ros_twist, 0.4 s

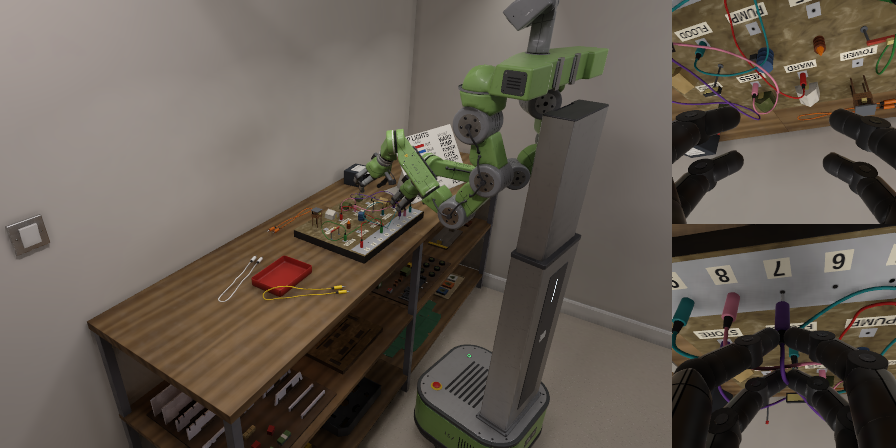R 471 47 100, 56 0 -83, -4 100 -2, 2, tips 18 -10 147, 18 8 146, -18 8 148, -18 -4 148. L 499 201 226, 56 -10 -82, 17 99 0, 60, tips 18 38 139, 18 -38 138, -18 -38 139, -18 38 139. Base. Camera -598 1426 921, 64 -61 -47, -69 -72 0

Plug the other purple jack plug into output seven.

right_twist: {linear: {x: 0.009, y: 0.003, z: -0.022}, angular: {x: -0.01, y: 0.00, z: 0.01}}
right_gripper: {position: 0.000}
right_thumb: {thumb_x: 0.000, thumb_y: 0.000, thumb_z: 0.000}
right_index: {index_x: 0.000, index_y: 0.000, index_z: 0.000}
right_middle: {middle_x: 0.000, middle_y: 0.000, middle_z: 0.000}
right_ring: {ring_x: 0.000, ring_y: 0.000, ring_z: 0.000}
left_twist: {linear: {x: 0.000, y: 0.000, z: 0.000}, angular: {x: 0.00, y: 0.00, z: 0.00}}
left_gripper: {position: 0.061}
left_thumb: {thumb_x: 0.000, thumb_y: 0.000, thumb_z: 0.000}
left_index: {index_x: 0.000, index_y: 0.000, index_z: 0.000}
left_middle: {middle_x: 0.000, middle_y: 0.000, middle_z: 0.000}
left_ring: {ring_x: 0.000, ring_y: 0.000, ring_z: 0.000}
cmd_vel: {linear: {x: 0.000, y: 0.000}, angular: {z: 0.000}}
